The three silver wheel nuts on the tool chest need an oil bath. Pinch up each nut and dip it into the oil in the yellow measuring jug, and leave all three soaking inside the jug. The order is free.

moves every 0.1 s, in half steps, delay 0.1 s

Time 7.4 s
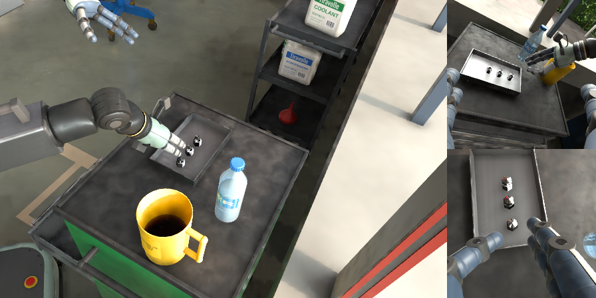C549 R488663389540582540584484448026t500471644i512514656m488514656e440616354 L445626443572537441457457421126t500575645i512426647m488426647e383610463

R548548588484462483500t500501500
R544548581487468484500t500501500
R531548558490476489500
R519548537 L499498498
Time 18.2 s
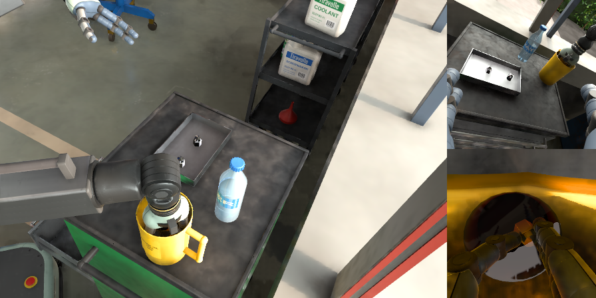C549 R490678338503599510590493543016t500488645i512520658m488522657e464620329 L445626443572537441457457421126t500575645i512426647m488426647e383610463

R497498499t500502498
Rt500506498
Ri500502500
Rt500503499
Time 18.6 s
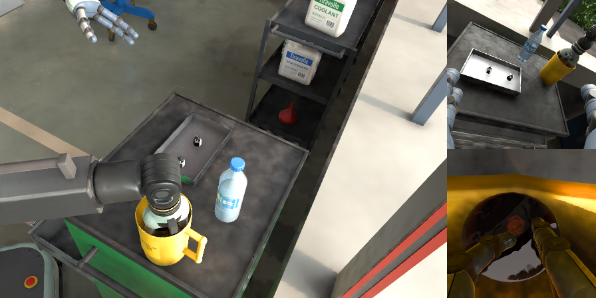C549 R490678339503599510590493543017t500487645i512518657m488522657e464620329 L445626443572537441457457421126t500575645i512426647m488426647e383610463

hold
hold
R500470500
R500440500
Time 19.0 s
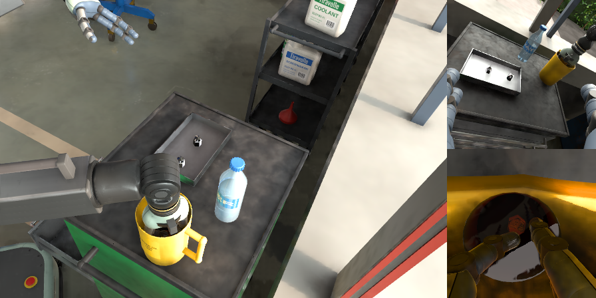C549 R490678338503599510590493543013t500490644i512516657m488523657e464620329 L445626443572537441457457421126t500575645i512426647m488426647e383610463

R500406500
R499386498499500498500
R494370497500500491500
R489364497502502483500
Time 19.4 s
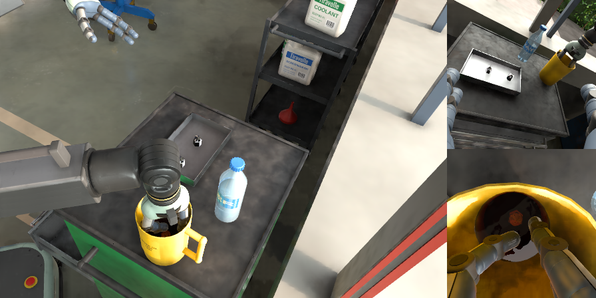C549 R490667338503599510590493543013t500490644i512516657m488523657e464611329 L445626443572537441457457421126t500575645i512426647m488426647e383610463

R486372507509508477500
R486390521512516476500
R491426543517526480500
R496460561520536487500
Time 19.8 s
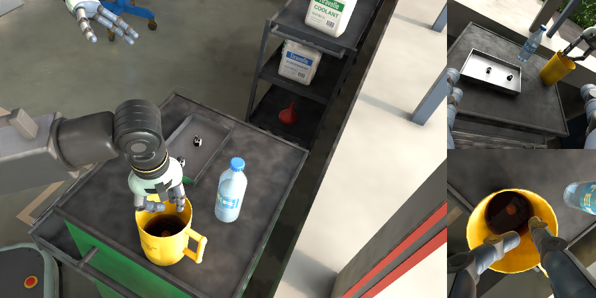C549 R489647339513598513590482540013t500490644i512516657m488523657e457595328 L445626443572537441457457421126t500575645i512426647m488426647e383610463

R501486574525542491500
R501498579526544493500
R502506582526544493500
R501510583526544493500
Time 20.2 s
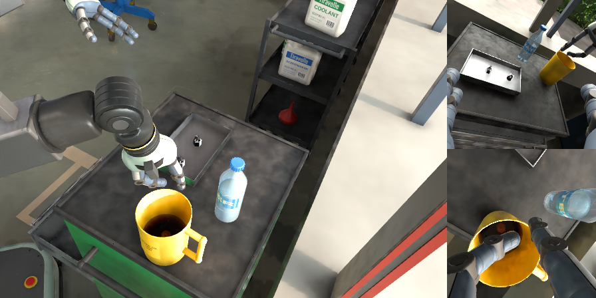C549 R489642350523595520595473519013t500490644i512516657m488523657e451593333 L445626443572537441457457421126t500575645i512426647m488426647e383610463

R501518588526544493500
R502526589524544494500
R501540597524542494500
R502554598523542492500
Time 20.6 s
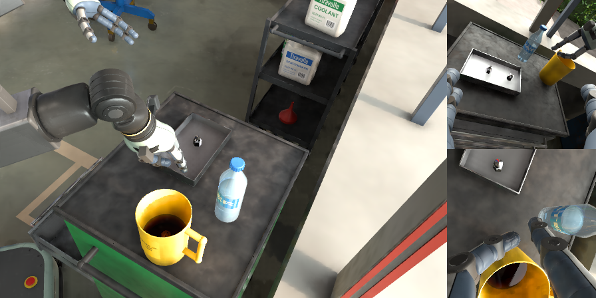C549 R489645363532591526595469492013t500490644i512516657m488523657e447597341 L445626443572537441457457421126t500575645i512426647m488426647e383610463

R501570601521538493500
R501580601521534493500
R501590597518530495500
R501594592516528496500
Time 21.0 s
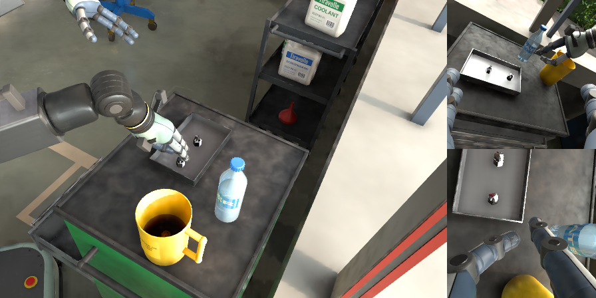C549 R490655379541587529590468468013t500490644i512516657m488523657e442608353 L445626443572537441457457421126t500575645i512426647m488426647e383610463

R502594580513524495500
R500588565512518496500
R500578543
R499564523505506497500
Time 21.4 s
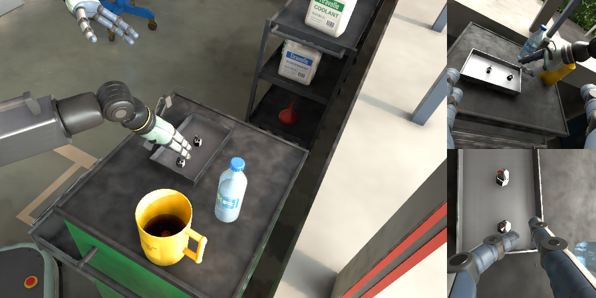C549 R490669392546584529584470454013t500490644i512516657m488523657e440621364 L445626443572537441457457421126t500575645i512426647m488426647e383610463

R498542510
hold
hold
R500500500
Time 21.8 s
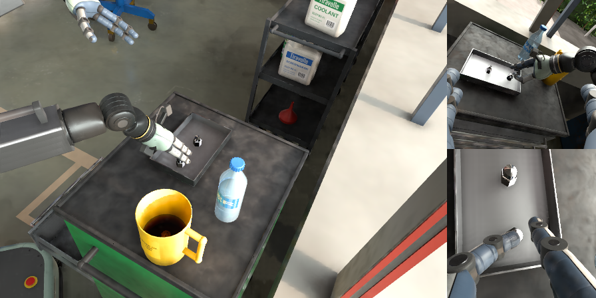C549 R490678395548582530582470451013t500490644i512516657m488523657e439629366 L445626443572537441457457421126t500575645i512426647m488426647e383610463

hold
hold
Rt500493500
hold
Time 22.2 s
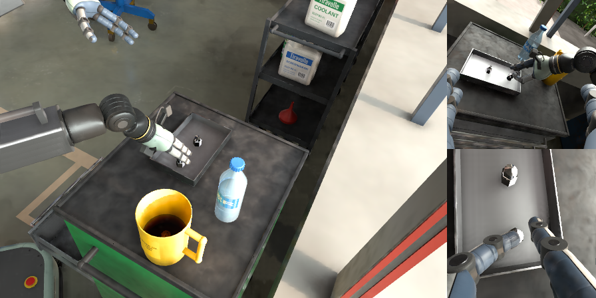C549 R490678395548582530582470451013t500490644i512516657m488523657e439629366 L445626443572537441457457421126t500575645i512426647m488426647e383610463

Rt500493500
Rt500493499
Rt500493499
hold
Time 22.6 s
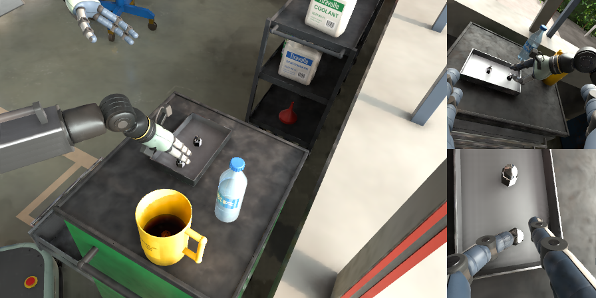C549 R490678395548582530582470451021t500482643i512516657m488523657e439629366 L445626443572537441457457421126t500575645i512426647m488426647e383610463

Rt500498499
hold
hold
R499514498t500499500
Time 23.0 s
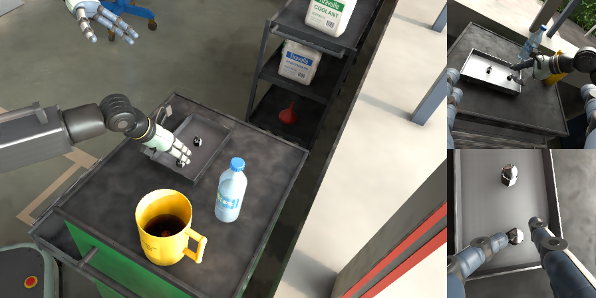C549 R490678395548582530582470451025t500477642i512516657m488523657e439629366 L445626443572537441457457421126t500575645i512426647m488426647e383610463

R499530498t500498501
R499540498t500498502
R499538498t500498502
R499526498t500498501
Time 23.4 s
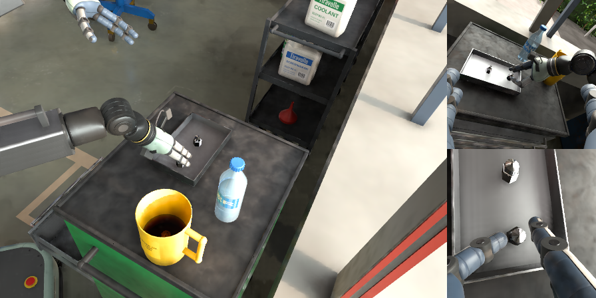C549 R490681395548582530582470451027t500476643i512516657m488523657e439632366 L445626443572537441457457421126t500575645i512426647m488426647e383610463

hold
hold
hold
hold
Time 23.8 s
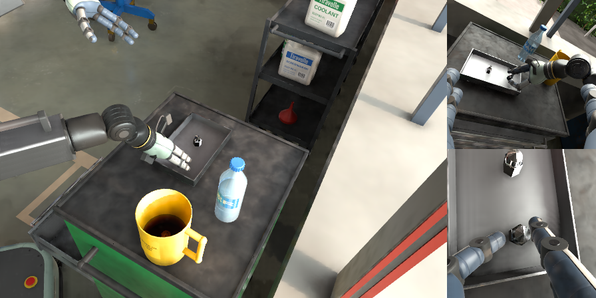C549 R490685395548582530582470451029t500474644i512516657m488523657e439635366 L445626443572537441457457421126t500575645i512426647m488426647e383610463

Rt500509500
Rt500507502
Rt500507502
Rt500508501
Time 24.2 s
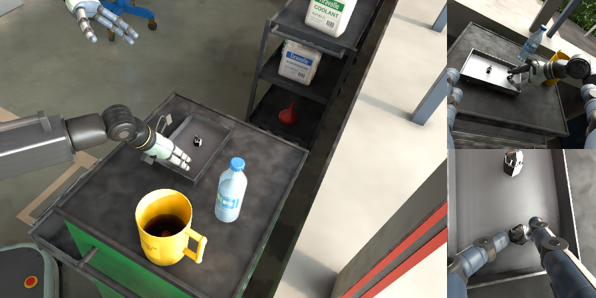C549 R490685395548582530582470451023t500479644i512516657m488523657e439635366 L445626443572537441457457421126t500575645i512426647m488426647e383610463

Rt500510499
Rt500514496
Rt500513495i500502500
Rt500509496i500499500
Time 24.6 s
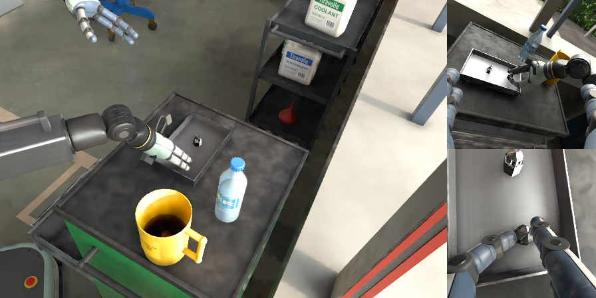C549 R490685395548582530582470451016t500488645i512519657m488523657e439635366 L445626443572537441457457421126t500575645i512426647m488426647e383610463

Rt500505498i499496500
Rt500503499i499495499
Ri499494499
hold
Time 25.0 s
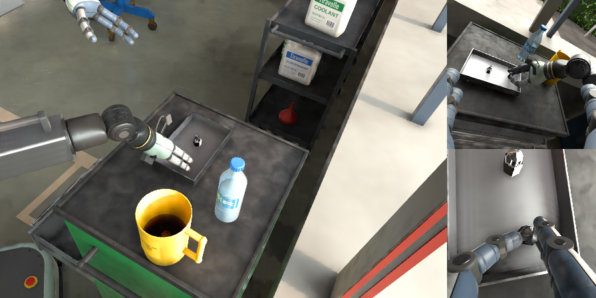C549 R490685395548582530582470451013t500492644i512522658m488523657e439635366 L445626443572537441457457421126t500575645i512426647m488426647e383610463

hold
R500478500
R499454498
R500426491498500501500
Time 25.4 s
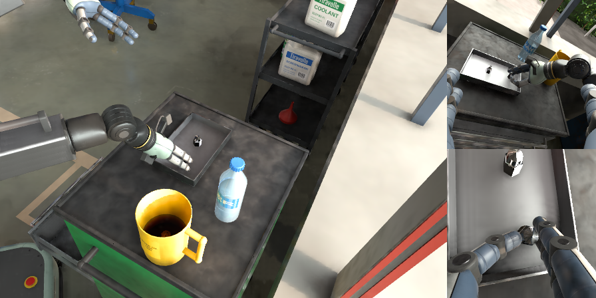C549 R490684395548582530582470451014t500492644i512521657m488523657e439635366 L445626443572537441457457421126t500575645i512426647m488426647e383610463

R500408478
R499394455496500505500
R498388436494500505500
R497388420492498506500
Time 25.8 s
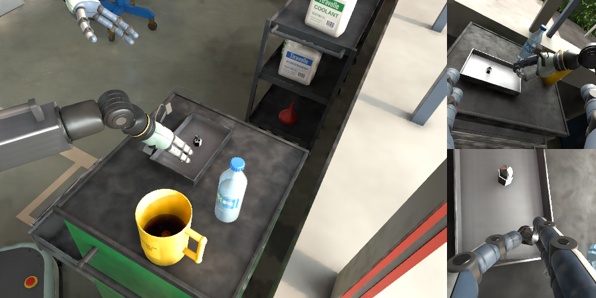C549 R490672392548583529582470452013t500492644i512521657m488523657e439624364 L445626443572537441457457421126t500575645i512426647m488426647e383610463

R498390411490498507500
R498398402489498510500
R498408393488498511500
R497424382484498513500
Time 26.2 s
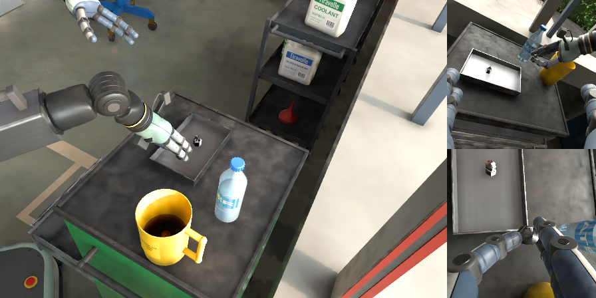C549 R490655379544586526584471454013t500492644i512521657m488523657e440609355 L445626443572537441457457421126t500575645i512426647m488426647e383610463

R497438373481496515500
R498456368480496517500
R498468368478496518500
R499482378480496517500
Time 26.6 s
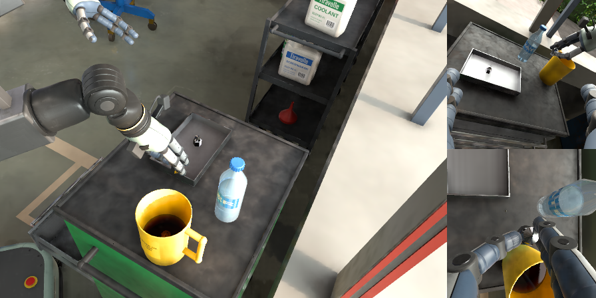C549 R489645360537591518586473458013t500492644i512521657m488523657e444597343 L445626443572537441457457421126t500575645i512426647m488426647e383610463

R498490393481496515500
R497498413484498513500
R498500431487498509500
R499500455490500507500
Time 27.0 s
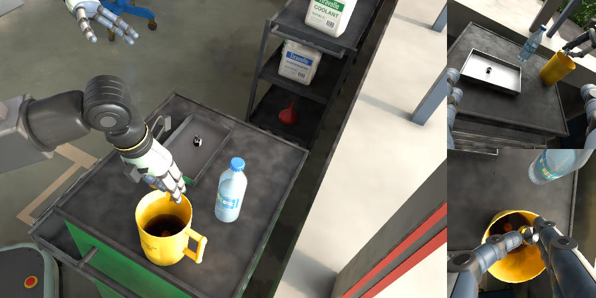C549 R489643343529595510589477462013t500492644i512521657m488523657e448593332 L445626443572537441457457421126t500575645i512426647m488426647e383610463

hold
hold
hold
hold
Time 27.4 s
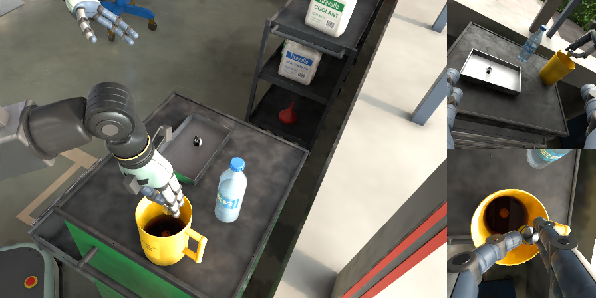C549 R489643337526596506590478463013t500492644i512521657m488523657e450593330 L445626443572537441457457421126t500575645i512426647m488426647e383610463

hold
R504526498499500507500
R508554498498500514500
R512582496497500520500
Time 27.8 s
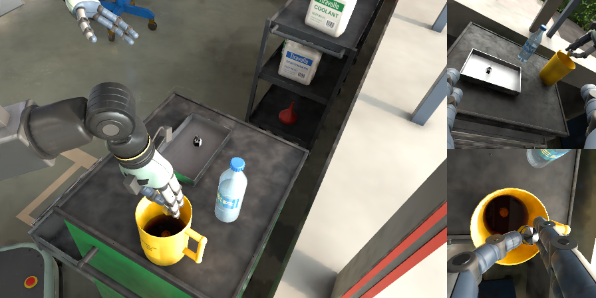C549 R489644337525597506590478463013t500492644i512521657m488523657e450593330 L445626443572537441457457421126t500575645i512426647m488426647e383610463

R512594496496500522500
R508598498
R506598499498500510500
R502596499498500505500
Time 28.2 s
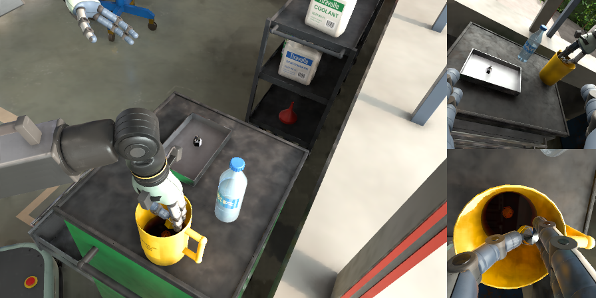C549 R490658337515599504592488463013t500492644i512521657m488523657e457604330 L445626443572537441457457421126t500575645i512426647m488426647e383610463

R500592500
R499580498
R500566500
R500542500
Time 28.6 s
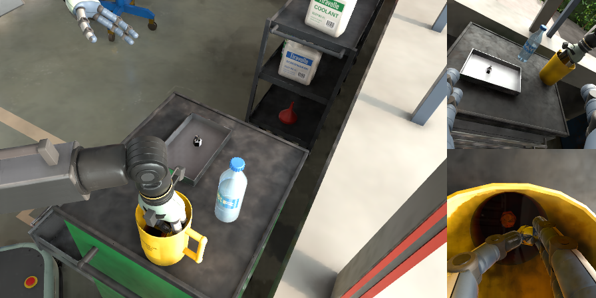C549 R491673337512599503592490463013t500492644i512521657m488523657e459616331 L445626443572537441457457421126t500575645i512426647m488426647e383610463

hold
hold
Rm500501500
Rm500502500
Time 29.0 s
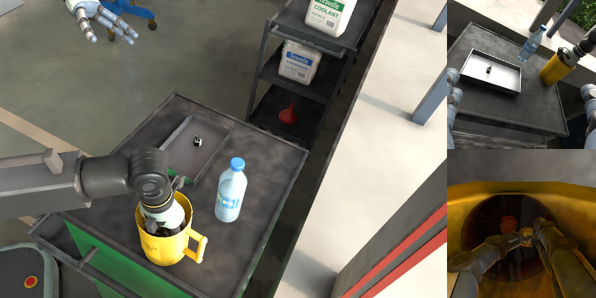C549 R491678337512599503592490463013t500492644i512521657m488522657e459620331 L445626443572537441457457421126t500575645i512426647m488426647e383610463

hold
Rt500493501i500499500m500499500
Rt500493500i500499500m500499500
Rt500493500i499500500
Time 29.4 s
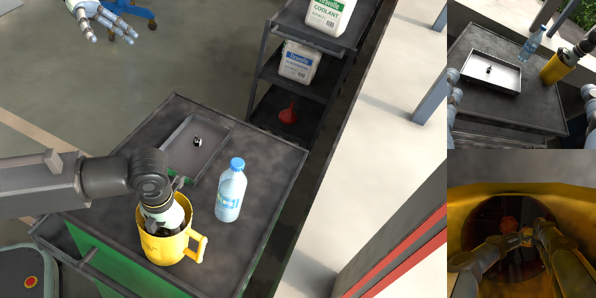C549 R491678337513599503592489463014t500490644i512521657m488522657e458621331 L445626443572537441457457421126t500575645i512426647m488426647e383610463

Rt500493500m500501500
R497498499t500494499
Rt500496499
Rt500499499
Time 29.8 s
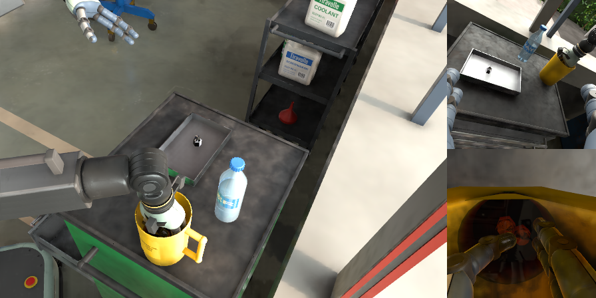C549 R491678337513599503592489463017t500485643i512521657m488518657e459621331 L445626443572537441457457421126t500575645i512426647m488426647e383610463

Rt500503498
Rt500506497
Rt500507497
hold
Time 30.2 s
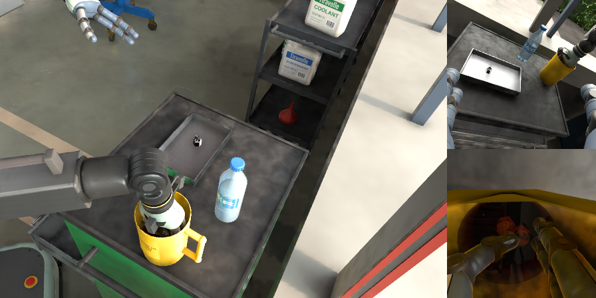C549 R491678337512599503592490463013t500490641i512521657m488518657e458621331 L445626443572537441457457421126t500575645i512426647m488426647e383610463

Rt500495506
Rt500493506
hold
hold
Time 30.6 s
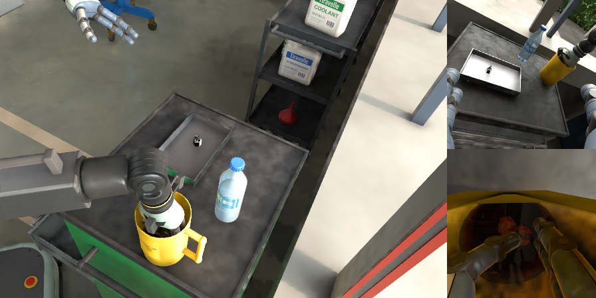C549 R491678337513599503592489463015t500489644i512521657m488521657e458621331 L445626443572537441457457421126t500575645i512426647m488426647e383610463

R500470500
R500442500
R500408500t500501499
R499386498502500499500t500502498
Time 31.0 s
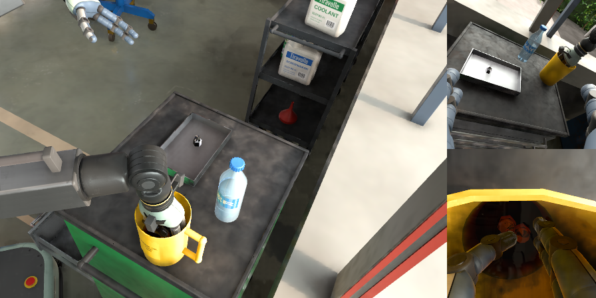C549 R491675337513599503592489463018t500486645i512521657m488521657e458618331 L445626443572537441457457421126t500575645i512426647m488426647e383610463

R493372499503500492500t500502498
R488364504505498484500t500502498
R485372524508498476500t500503498
R490390550511498474500t500503498
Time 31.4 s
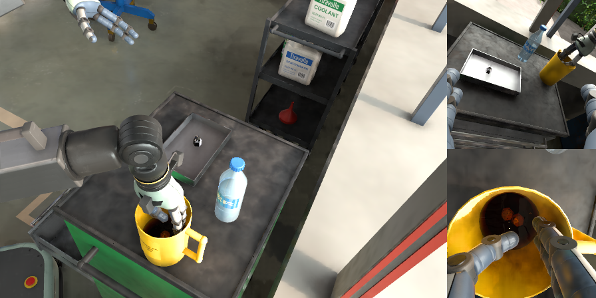C549 R490657337516599504592487463016t500489643i512521657m488522657e456603330 L445626443572537441457457421126t500575645i512426647m488426647e383610463

R499426584515496476500
R509462613518496479500
R517488631520494483500
R521502638521494484500
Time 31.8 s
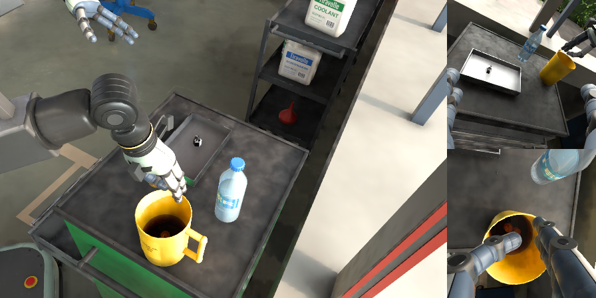C549 R490643347528595511590477464013t500491641i512521657m488522657e449593336 L445626443572537441457457421126t500575645i512426647m488426647e383610463

R521512640520494487500t500499501
R520520636520494487500
R519532635519494488500
R519542630517494489500
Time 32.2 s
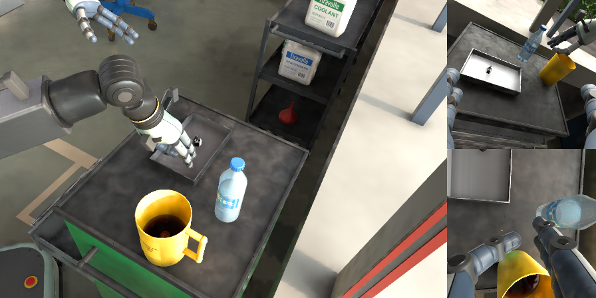C549 R493644369535591522590474464013t500491642i512521657m488522657e449596348 L445626443572537441457457421126t500575645i512426647m488426647e383610463

R519552626515494490500
R517562620513496491500
R516570613511496492500
R515576610511498492500
